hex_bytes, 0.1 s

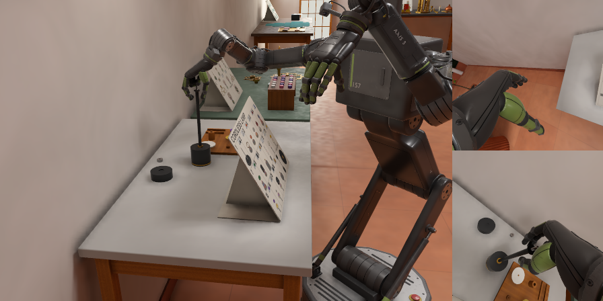R -123 437 1531, 0 100 0, -100 0 9, 26, tips 15 26 124, 24 67 126, 6 66 125, -9 40 63, -22 40 57. L 211 273 950, 0 100 0, 82 0 57, 96, tips 15 12 123, 21 -106 124, 4 -106 125, -13 -107 122, -28 -104 102. Base. Camera 708, -1 40 92, 100 3 0

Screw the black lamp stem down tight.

8048028038037FE560BDD8008008008008008008008008008007FF80E8008008008028057FD800800800000800800800800800800800800800800800800800800800800800800
